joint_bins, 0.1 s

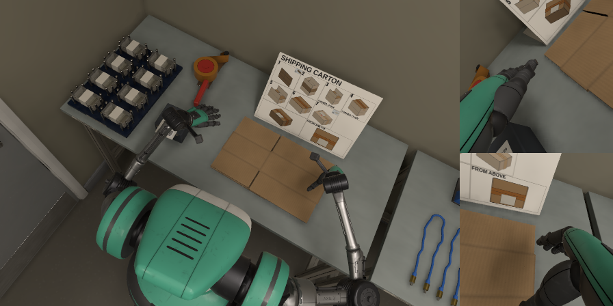R joints 53 62 -37 116 -126 89 -112, 514 -269 955, -5 22 -97, 89 -42 -14, 96, tips 15 -12 123, 21 106 124, 4 106 125, -13 107 122, -28 104 102. L joints 28 29 -6 121 37 -96 6, 499 220 926, 0 0 -100, -95 31 0, 28, tips 56 -104 75, 26 -140 101, 4 -153 102, -18 -145 98, -39 -123 85. Torso joints 230. Base. Camera -67 -82 2122, 41 12 -91, 44 -90 8

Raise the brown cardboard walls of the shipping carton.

126 128 130 126 130 129 138 255 128 128 128 128 128 128 128 128 128 128 128 128 128 128 128 127 129 129 126 134 130 120 74 128 128 128 128 128 129 128 128 128 128 128 128 128 128 128 128 128 128 128
